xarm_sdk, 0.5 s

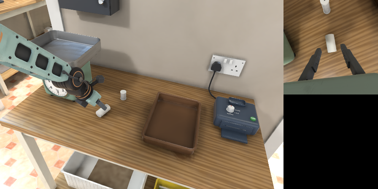R 721 -111 60, 48 -15 -87, -29 -96 0, 52. Camera 195 -433 612, 75 20 -63, 30 -95 5
arm.set_servo_cartesian([720.9, -111.3, 60.4, 180.0, -29.8, -17.1])
arm.set_gripper_position(552)

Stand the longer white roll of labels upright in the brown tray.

arm.set_servo_cartesian([725.1, -112.9, 28.2, 180.0, -29.7, -17.2])
